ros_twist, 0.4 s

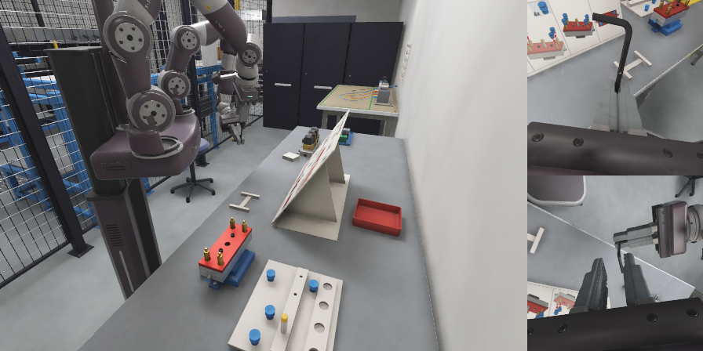R 300 -1 1116, -10 42 -90, -20 88 44, 24. L 295 65 1001, 24 -84 -48, -97 -26 -3, 5. Base. Camera 247 -892 1353, 13 88 -47, 99 -14 0

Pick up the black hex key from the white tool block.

right_twist: {linear: {x: -0.004, y: 0.012, z: -0.017}, angular: {x: 0.00, y: 0.00, z: 0.00}}
right_gripper: {position: 0.024}
left_twist: {linear: {x: -0.020, y: -0.012, z: 0.007}, angular: {x: -0.08, y: 0.05, z: -0.05}}
left_gripper: {position: 0.000}
cmd_vel: {linear: {x: 0.000, y: 0.000}, angular: {z: 0.000}}
